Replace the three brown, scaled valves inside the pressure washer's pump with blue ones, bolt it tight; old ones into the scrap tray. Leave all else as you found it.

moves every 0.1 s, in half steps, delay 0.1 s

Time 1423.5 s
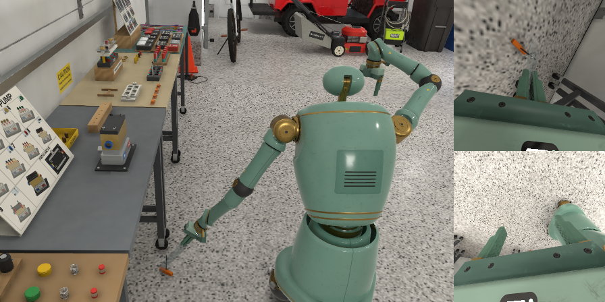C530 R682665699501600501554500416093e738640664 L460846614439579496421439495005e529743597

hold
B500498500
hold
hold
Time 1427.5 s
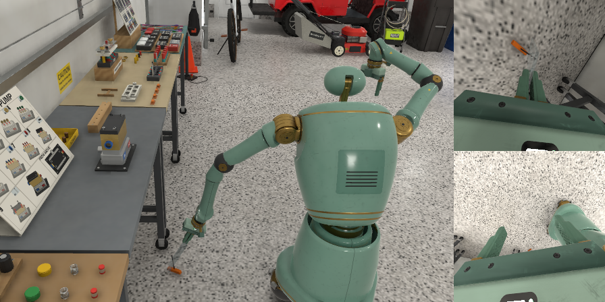C530 R683665700501600501554500416093e739640664 L463842614456590498411456494005e508724615

L512488500501500484500
L513490502501500486500
L514492501501500486500
L516492501501500486500
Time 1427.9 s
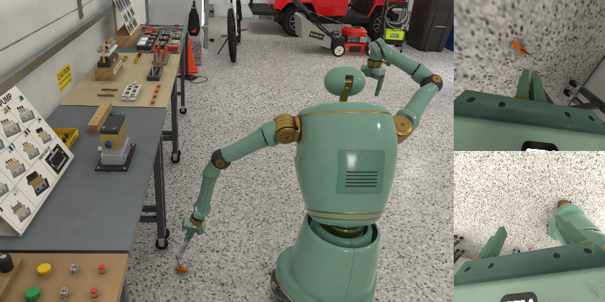C530 R683665700501600501554500416093e739640664 L465839614466594499406466494005e504719615

L516492499501500484500
L516492499501500484500
L516492501501500484500
L519494503501500486500
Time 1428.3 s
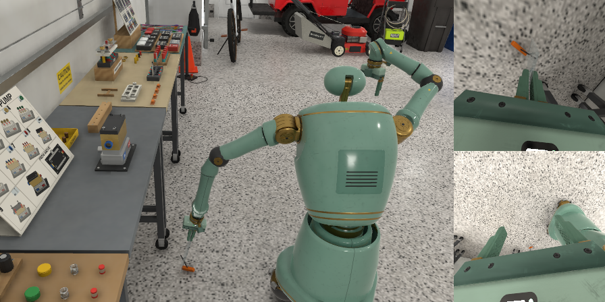C530 R683665700501600501554500416093e739640664 L469838614477597499403477494005e502715614

L518492501499500486500
L516492501499500486500
L517494503501500486500
L516494501501500486500
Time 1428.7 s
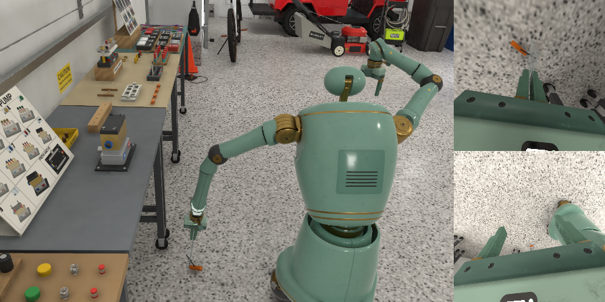C530 R683665700501600501554500416093e739640664 L473837615488599499401488494005e501713615

L516494499502500487500
L514494501502500487500
L514496501501500486500
L512496500501500486500
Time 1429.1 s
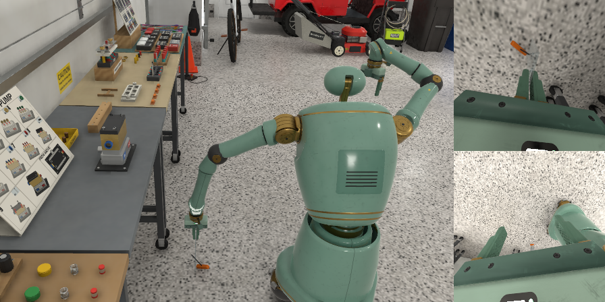C530 R683665700501600501554500416093e739640664 L476836615499600500400499493005e500713615

L514496499501500486500
L514496501501500486500
L514496501499500486500
L512496500500500488500
